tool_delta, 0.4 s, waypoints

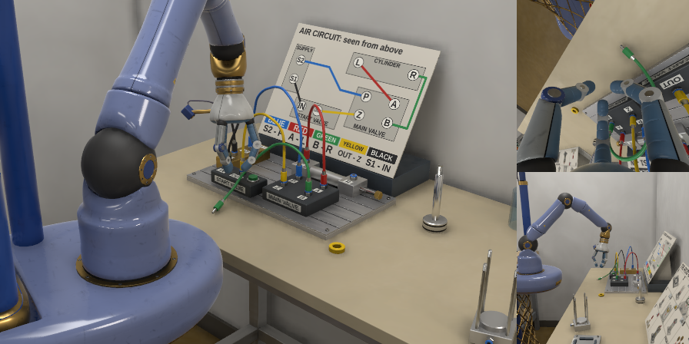R -52 614 1464, 5 95 -29, 51 23 83, 27, tips 0 -21 147, 18 10 146, -19 11 147. Base. Camera 731, 0 40 92, 100 0 0

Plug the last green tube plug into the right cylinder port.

R558538522527496504501i500500500m500500500 B500500500
